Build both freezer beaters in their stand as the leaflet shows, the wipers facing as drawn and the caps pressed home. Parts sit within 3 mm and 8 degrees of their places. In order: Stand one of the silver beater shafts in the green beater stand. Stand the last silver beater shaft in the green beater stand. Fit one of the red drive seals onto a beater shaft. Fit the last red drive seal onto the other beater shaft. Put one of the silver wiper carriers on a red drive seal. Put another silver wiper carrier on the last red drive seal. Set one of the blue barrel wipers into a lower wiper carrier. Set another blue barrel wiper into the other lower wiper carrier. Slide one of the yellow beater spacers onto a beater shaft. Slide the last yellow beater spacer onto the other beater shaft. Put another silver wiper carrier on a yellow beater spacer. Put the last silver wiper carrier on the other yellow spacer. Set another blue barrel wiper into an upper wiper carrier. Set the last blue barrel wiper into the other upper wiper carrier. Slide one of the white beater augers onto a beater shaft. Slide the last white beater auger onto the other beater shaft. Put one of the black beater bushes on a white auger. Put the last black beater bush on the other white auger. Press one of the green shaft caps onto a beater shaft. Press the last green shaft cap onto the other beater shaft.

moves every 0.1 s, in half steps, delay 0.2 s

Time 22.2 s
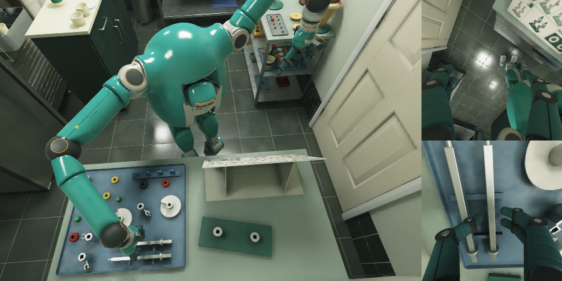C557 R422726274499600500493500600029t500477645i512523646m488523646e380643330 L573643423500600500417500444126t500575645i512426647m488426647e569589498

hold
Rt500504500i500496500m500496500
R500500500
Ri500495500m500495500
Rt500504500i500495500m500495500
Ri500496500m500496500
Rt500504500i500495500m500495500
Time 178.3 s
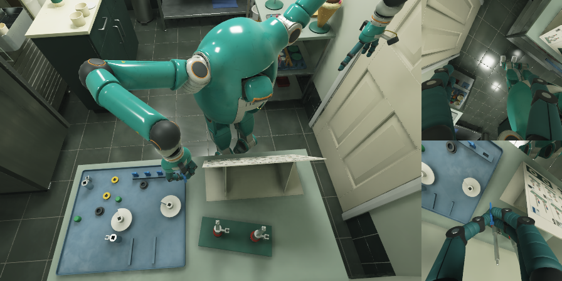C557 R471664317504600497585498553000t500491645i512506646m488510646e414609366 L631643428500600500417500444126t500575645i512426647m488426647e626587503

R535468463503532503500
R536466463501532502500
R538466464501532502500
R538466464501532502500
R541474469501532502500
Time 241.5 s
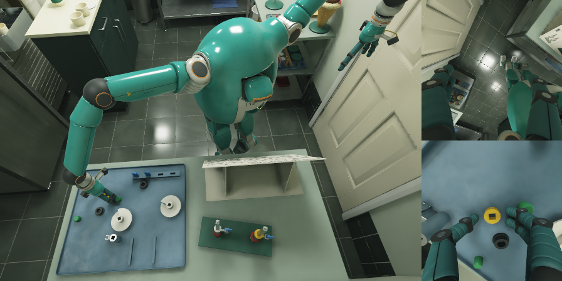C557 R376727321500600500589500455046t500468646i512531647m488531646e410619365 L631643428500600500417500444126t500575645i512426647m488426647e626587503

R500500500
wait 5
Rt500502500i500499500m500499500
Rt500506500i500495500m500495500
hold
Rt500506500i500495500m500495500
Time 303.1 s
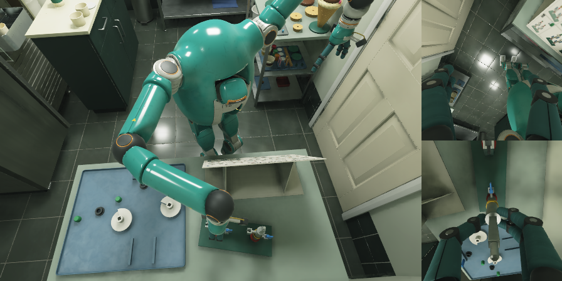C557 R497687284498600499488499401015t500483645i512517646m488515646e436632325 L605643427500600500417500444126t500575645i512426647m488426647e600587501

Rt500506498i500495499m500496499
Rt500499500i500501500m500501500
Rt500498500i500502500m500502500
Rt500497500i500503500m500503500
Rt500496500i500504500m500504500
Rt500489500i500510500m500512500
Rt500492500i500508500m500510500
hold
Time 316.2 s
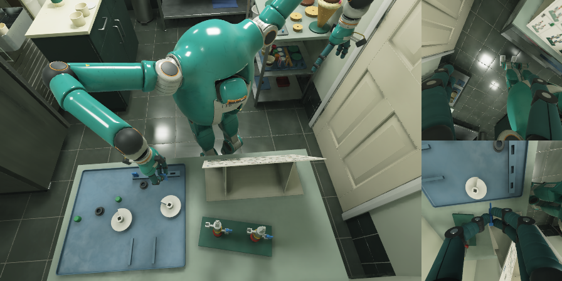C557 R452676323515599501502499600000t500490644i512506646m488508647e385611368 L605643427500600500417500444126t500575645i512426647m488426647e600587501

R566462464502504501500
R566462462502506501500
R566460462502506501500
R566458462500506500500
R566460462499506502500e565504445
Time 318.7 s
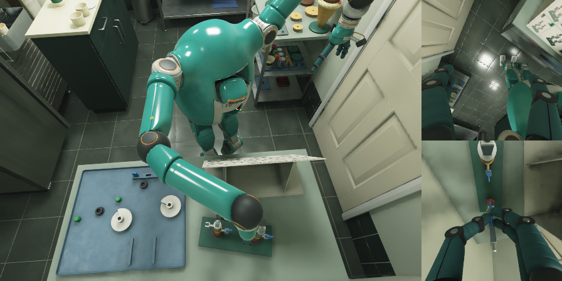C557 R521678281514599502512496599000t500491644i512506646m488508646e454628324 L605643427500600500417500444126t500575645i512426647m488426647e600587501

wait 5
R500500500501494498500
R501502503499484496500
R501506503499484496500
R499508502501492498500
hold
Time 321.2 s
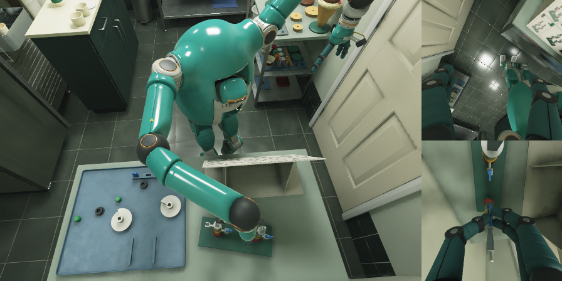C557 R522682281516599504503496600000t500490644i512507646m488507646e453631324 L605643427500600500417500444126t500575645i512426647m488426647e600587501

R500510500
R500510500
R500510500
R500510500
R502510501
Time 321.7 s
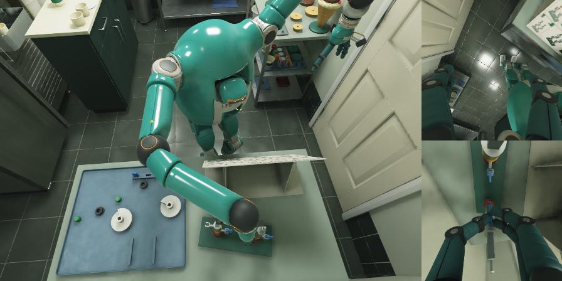C557 R521685281516599504503495600000t500490644i512507646m488507646e453633324 L605643427500600500417500444126t500575645i512426647m488426647e600587501

R502510501
R500508500
hold
R500500500
hold
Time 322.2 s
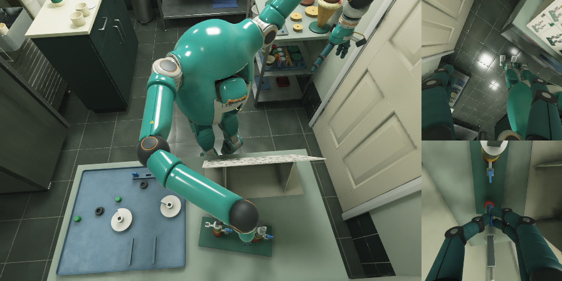C557 R521687281516599504503496600000t500491644i512507646m488507646e453634324 L605643427500600500417500444126t500575645i512426647m488426647e600587501

hold
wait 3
Rt500505498i500496499m500494498
Rt500499500i500499500m500499500
Rt500498500i500501500m500501500
Rt500498500i500503500m500503500
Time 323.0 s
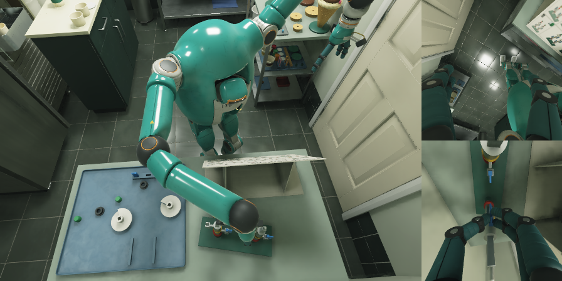C557 R522687281516599504503496600000t500490644i512507646m488508646e453633324 L605643427500600500417500444126t500575645i512426647m488426647e600587501

Rt500497500i500505500m500504500
Rt500492500i500511500m500510500
Rt500490501i500510500m500509500
Rt500494501i500508500
Rm500504500
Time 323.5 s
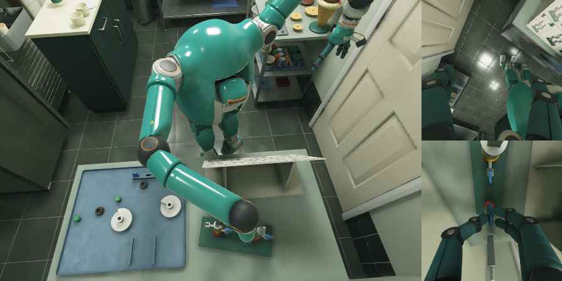C557 R522687281516599504503496600017t500482645i512516646m488516646e453634324 L605643427500600500417500444126t500575645i512426647m488426647e600587501

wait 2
Rt500499500
R500496500
R500488500
R500480500
R499476502
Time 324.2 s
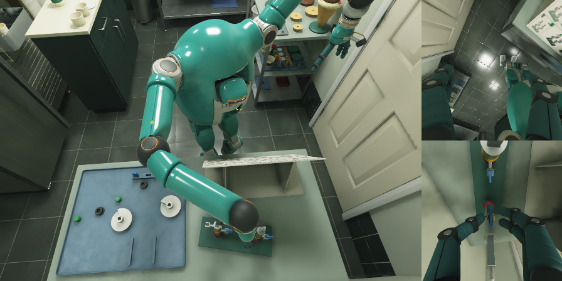C557 R522686281516599504503496600024t500479646i512520646m488520646e453633324 L605643427500600500417500444126t500575645i512426647m488426647e600587501

R499480502
R500490500
hold
R500500500
hold
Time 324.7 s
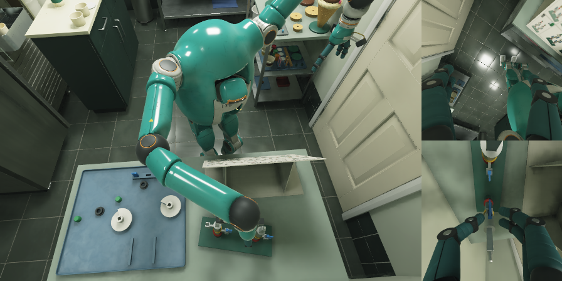C557 R522682282516599504503496600024t500479646i512520646m488520646e453631324 L605643427500600500417500444126t500575645i512426647m488426647e600587501

hold
R497484503
R496468507
R492450512
R485438516
R470434528
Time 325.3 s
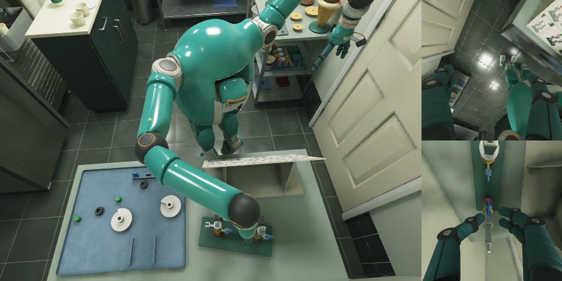C557 R521675283516599504503496600024t500479646i512520646m488520646e451629324 L605643427500600500417500444126t500575645i512426647m488426647e600587501

R457442539
R441460540500500500500e427474513
R429480539498502499500
R421492538498502499500
R417496537498502499500
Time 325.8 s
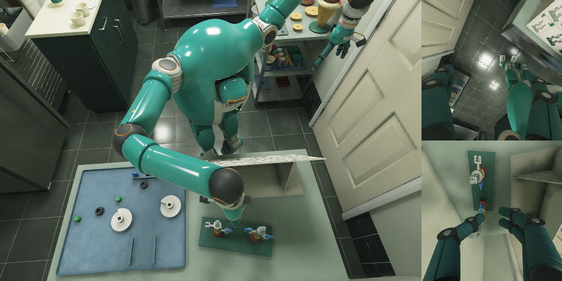C557 R507663293516599502504497600024t500479646i512520646m488520646e435622327 L605643427500600500417500444126t500575645i512426647m488426647e600587501

R417496537
R419496540498502499500
R419500540
R417504537499500497500
R420516534500498500500
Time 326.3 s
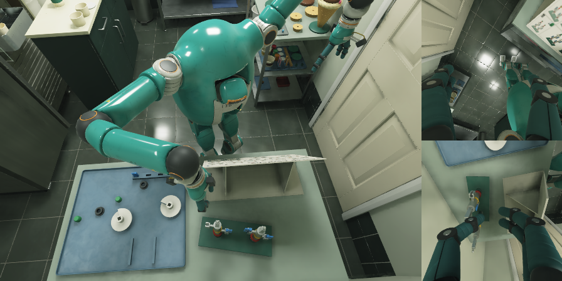C557 R485662303517599499506500600024t500479646i512520646m488520646e410619338 L605643427500600500417500444126t500575645i512426647m488426647e600587501

R424528535502496501500
R426536538502496501500
R424536537500494500500
R424536535500494500500
R425538533500496500500
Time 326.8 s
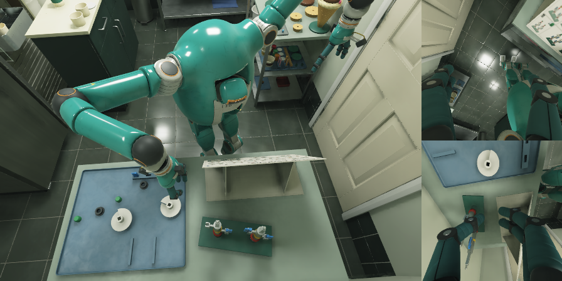C557 R463669313517598499502500600024t500479646i512520646m488520646e392614356 L605643427500600500417500444126t500575645i512426647m488426647e600587501

R427538534502496501500e465480573
R426536536502494501500
R426536538500494500500
R424536537500496500500
R424536535500494500500
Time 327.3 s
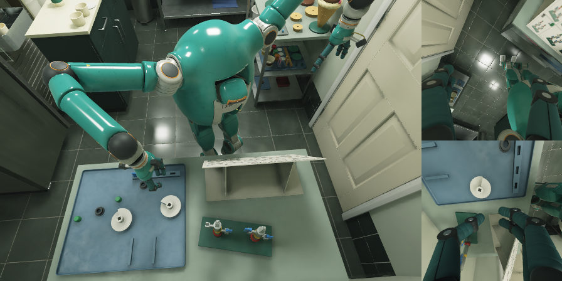C557 R443679323517598500498500600024t500479646i512520646m488520646e382608377 L605643427500600500417500444126t500575645i512426647m488426647e601588501

R426534536
R426534536500496500500e486492558
R426534536500494500500
R427540534
R431550535501496503500
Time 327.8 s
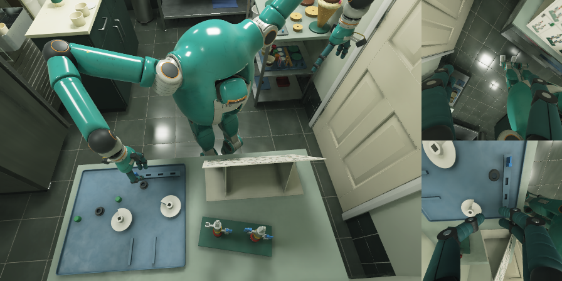C557 R422689333518598501493501600024t500479646i512520646m488520646e379604394 L605643427500600499417500444126t500575645i512426647m488426647e600586502

R439554534
R448560532
R460562527
R473558521
R486550510
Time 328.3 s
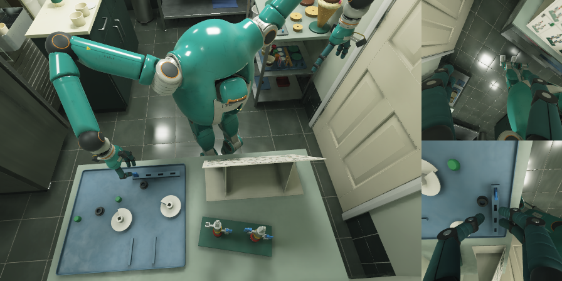C557 R407705342518598501491500600024t500479646i512520646m488520646e378604400 L605643427500600500417500444126t500575645i512426647m488426647e600587501

R497538501
R502520501
hold
R500500500
hold
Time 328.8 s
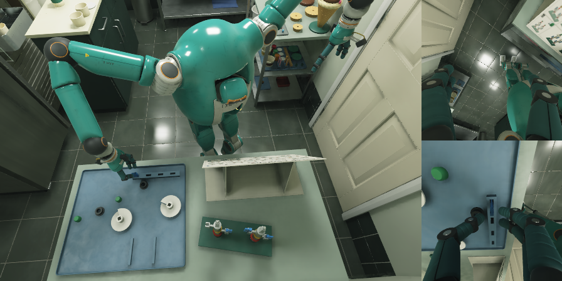C557 R405713343517598501491500600024t500479646i512520646m488520646e378605396 L605643427500600500417500444126t500575645i512426647m488426647e600587501

hold
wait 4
R502504501
R504510499
R504514501
R500516500
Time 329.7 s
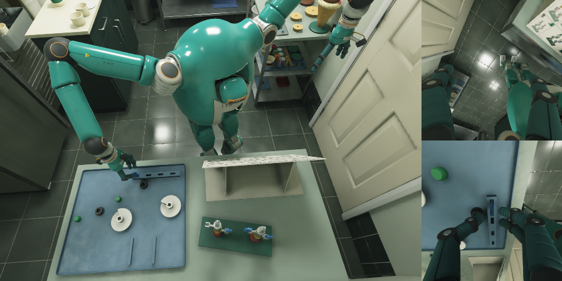C557 R405714343517598501491500600024t500479646i512520646m488520646e378606394 L605643427500600500417500444126t500575645i512426647m488426647e600587501

R498518499
R498518499
R500514500
R500510500
R500506500
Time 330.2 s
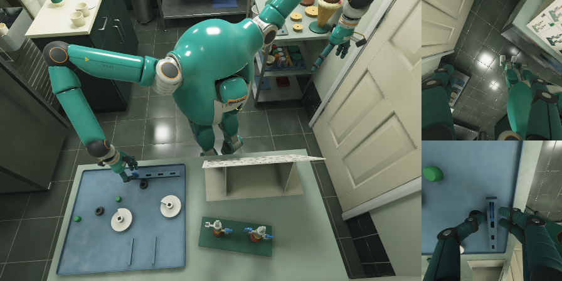C557 R405718343517598502491500600024t500479646i512520646m488520646e378607391 L605643427500600500417500444126t500575645i512426647m488426647e600587501

hold
hold
Rt500504500i500496500m500496500
Rt500505500i500495500m500495500
Rt500505500
Rt500505500i500495500m500495500
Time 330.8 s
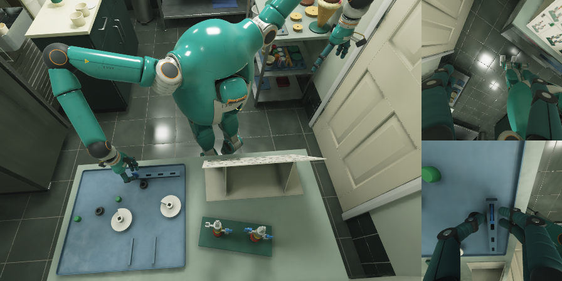C557 R405719343517598501491500600021t500480646i512518646m488518646e378607390 L605643427500600500417500444126t500575645i512426647m488426647e600587501

Rt500505500i500495500m500495500
Rt500505500i500495500m500495500
Rt500505500i500495500m500495500
Rt500505500i500495500m500495500
Rt500501500i500495500m500498500
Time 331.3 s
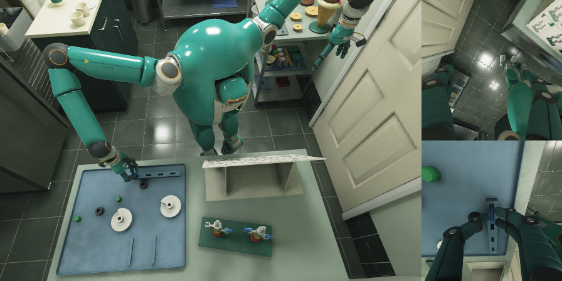C557 R405719343517598501491500600006t500488646i512511647m488511647e378607390 L605643427500600500417500444126t500575645i512426647m488426647e600587501

Rt500503498i500498499m500498499
Rt500508496i500495497m500494497
R500502500t500514494i500493496m500490496
Rt500513494i500492496m500490495
Ri500493497m500489495
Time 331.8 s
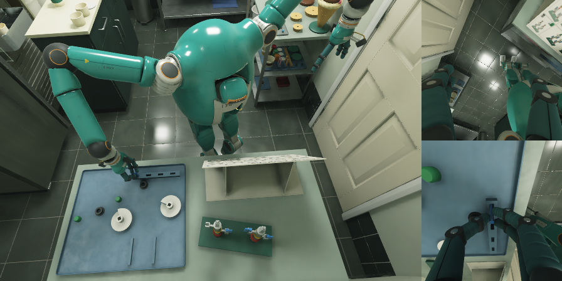C557 R405719343517598501491500600002t500490645i512508646m488510647e378607390 L605643427500600500417500444126t500575645i512426647m488426647e600587501

hold
R500498500
R500484500
R500468500e497498529
R500452500
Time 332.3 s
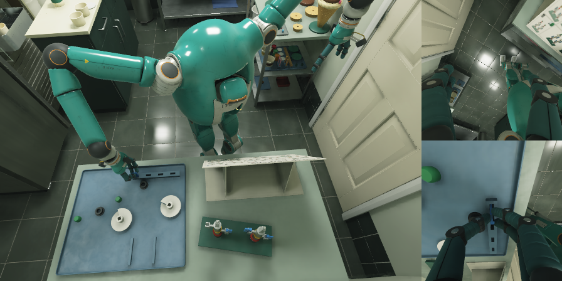C557 R405719343517598502491500600001t500491645i512507646m488510647e378607391 L605643427500600500417500444126t500575645i512426647m488426647e600587501

R505440497
R526442483500504500500t500508497i500496499m500491497
R548450467500506500500t500509496i500495498m500490496
R557454457502506501500t500508497i500496499m500491497
R560456456502506501500m500491496
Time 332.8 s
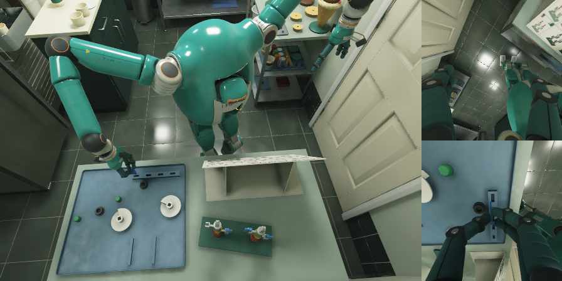C557 R409705341517599501493501600001t500491645i512508646m488510647e378604397 L605643427500600500417500444126t500575645i512426647m488426647e600587501

R559454458500506500500
R557452459499506502500i500496498
R554452460499506502500
R555452458500504500500
R558458455500504500500
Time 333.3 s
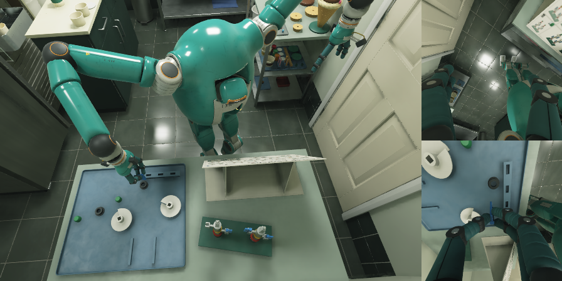C557 R425692329515599500499500600001t500490645i512507646m488510647e380606386 L605643427500600500417500444126t500575645i512426647m488426647e600587501

R563464452500504500500
R564468449502504501500
R562472448502504501500
R564476449502504501500
R566478449502504501500
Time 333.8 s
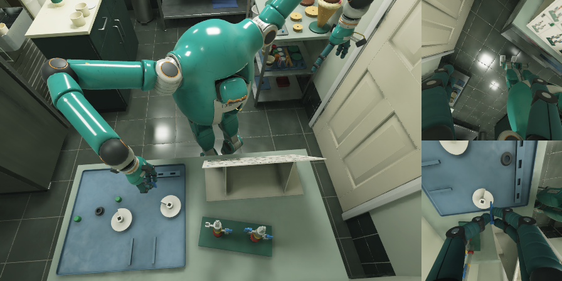C557 R442681316515599501503499600001t500490645i512507646m488510647e385610369 L605643427500600500417500444126t500575645i512426647m488426647e600587501

R565476451502504501500
R565474451500504500500
R563474452500504500500
R563474452502504501500
R563476451502504501500e562514442
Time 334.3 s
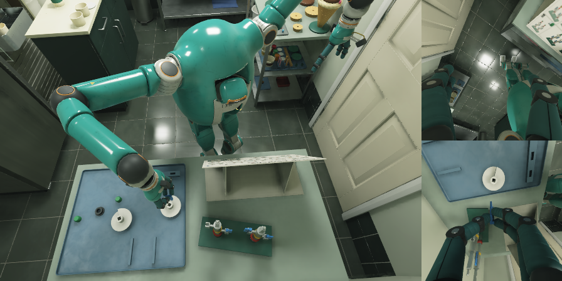C557 R460674302515599502506497600001t500491645i512507646m488510647e396617349 L605643427500600500417500444126t500575645i512426647m488426647e600587501

R564478449 Le502502501
R567490454500502500500
R568510464t500509496m500491496
R563518471t500508496i500497499
R553530479
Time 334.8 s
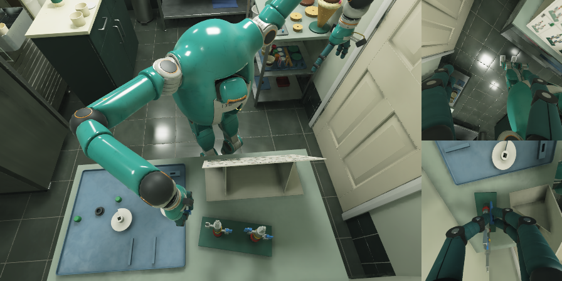C557 R477670290514599504509495599001t500491645i512507646m488510646e414622334 L605643427500600500417500444126t500575645i512426647m488426647e600587501

R531536487
R510534495
R500520500
hold
R500500500
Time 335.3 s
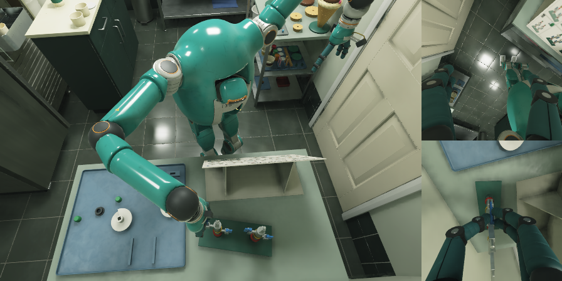C557 R487678286514599503509495599001t500491645i512508646m488510646e421626331 L605643427500600500417500444126t500575645i512426647m488426647e600587501

hold
hold
hold
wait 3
R500500500498504499500
R502502501496508499500e492492504
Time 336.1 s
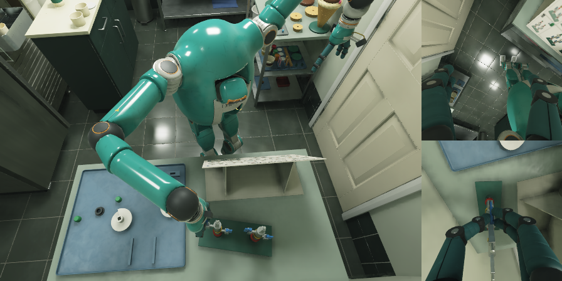C557 R487678286514599503509496599001t500491645i512508646m488510646e420626331 L605643427500600500417500444126t500575645i512426647m488426647e600587501

R503502499497508497500
R503502499497506497500
R503502499498502499500
R500502500
R500502500
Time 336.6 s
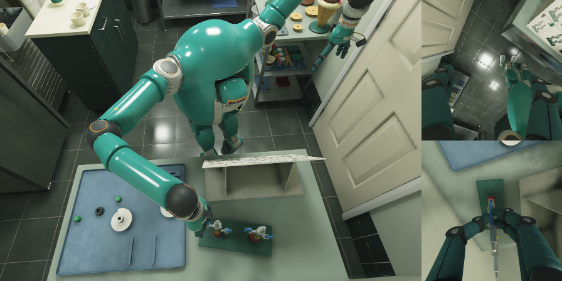C557 R487679285516599499515498599001t500491645i512508646m488510646e419625331 L605643427500600500417500444126t500575645i512426647m488426647e600587501

R500504500
hold
R500504500
R500504500
R499506502
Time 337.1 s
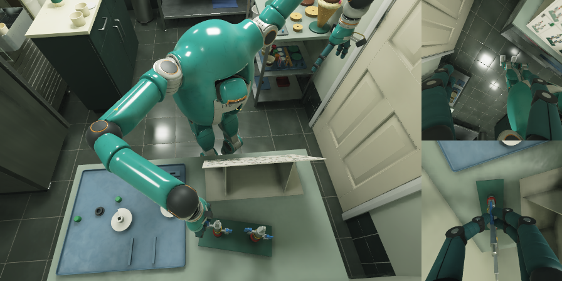C557 R487679285516599500515498599001t500491645i512508646m488510646e419625331 L605643427500600500417500444126t500575645i512426647m488426647e600587501

R499506502
R500504500
R500504500
R502508501
R500510500
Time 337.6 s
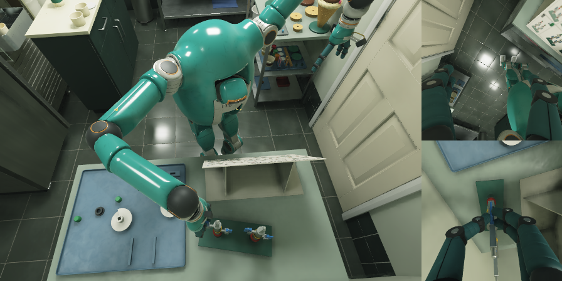C557 R487681285516599500514498599001t500491645i512508646m488510646e419626331 L605643427500600500417500444126t500575645i512426647m488426647e600587501

R500510500
R500510500
R500510500
R500510500
R500510500
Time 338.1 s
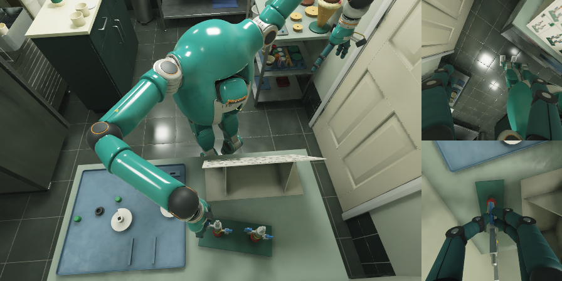C557 R487684285516599500515498599001t500491645i512508646m488510646e419627331 L605643427500600500417500444126t500575645i512426647m488426647e600587501

R501510498
R501510498
R501510498
R500510500
R500510500
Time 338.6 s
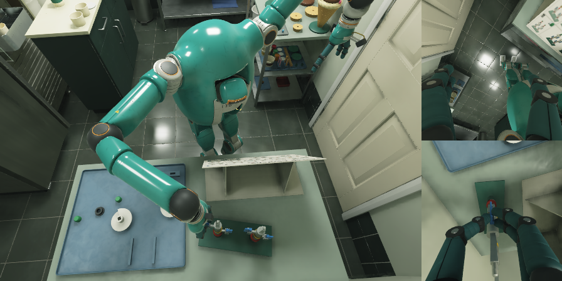C557 R487686285516599500514498599001t500491645i512508646m488510646e419628331 L605643427500600500417500444126t500575645i512426647m488426647e600587501

R500500500t500509496i500495498m500490495
Rm500489496
hold
hold
hold
